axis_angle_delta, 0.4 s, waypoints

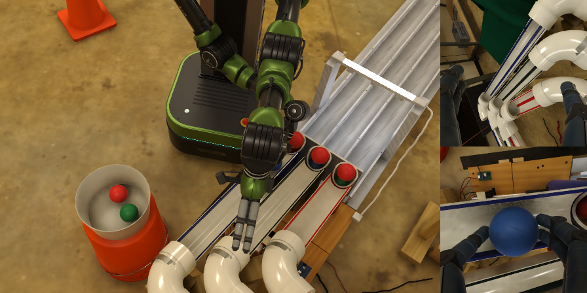R 432 275 445, 8 -4 -100, -89 44 -9, 61, tips 0 -40 146, 12 38 147, -12 38 147. L 895 222 897, 70 0 -72, -72 0 -70, 126, tips 0 75 145, 12 -74 147, -12 -74 147. Camera 1262 224 1831, -52 -9 -85, -22 98 2

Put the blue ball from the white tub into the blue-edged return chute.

right position: 0.0 0.0 -0.6; rotation: 0.97 -0.25 -0.08 0.3; gripper: 4.6; thumb: 0.0 0.4 0.0; index: 0.0 -0.3 0.0; middle: 0.0 -0.3 0.0
left position: 0.0 0.0 0.0
